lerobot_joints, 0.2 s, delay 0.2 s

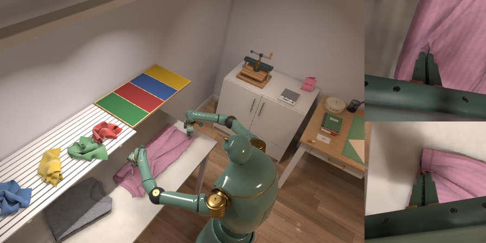R joints 89 36 -77 68 112 -108 -152, 631 -283 810, 0 0 -100, -60 80 0, 2. L joints 91 28 -74 64 90 -86 -17, 728 220 853, 40 -5 -92, -89 -24 -38, 2. Torso joints 214. Base. Camera -63 903 2302, 39 -60 -70, -79 -60 8
{"right_j1.pos": 89.3, "right_j2.pos": 36.3, "right_j3.pos": -77.3, "right_j4.pos": 67.7, "right_j5.pos": 112.5, "right_j6.pos": -108.2, "right_j7.pos": -152.3, "right_grip.pos": 2, "left_j1.pos": 90.9, "left_j2.pos": 28.5, "left_j3.pos": -74.2, "left_j4.pos": 63.9, "left_j5.pos": 89.6, "left_j6.pos": -85.6, "left_j7.pos": -17.0, "left_grip.pos": 2, "t1.pos": 214.3, "forward.pos": 0.0, "left.pos": 0.0, "turn_left.pos": 0.0}

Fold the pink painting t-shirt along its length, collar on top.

{"right_j1.pos": 90.5, "right_j2.pos": 38.7, "right_j3.pos": -78.3, "right_j4.pos": 72.9, "right_j5.pos": 114.3, "right_j6.pos": -109.7, "right_j7.pos": -145.2, "right_grip.pos": 0, "left_j1.pos": 96.9, "left_j2.pos": 31.5, "left_j3.pos": -76.3, "left_j4.pos": 72.0, "left_j5.pos": 98.3, "left_j6.pos": -96.1, "left_j7.pos": -11.0, "left_grip.pos": 0, "t1.pos": 214.6, "forward.pos": 0.2, "left.pos": 0.0, "turn_left.pos": 0.0}
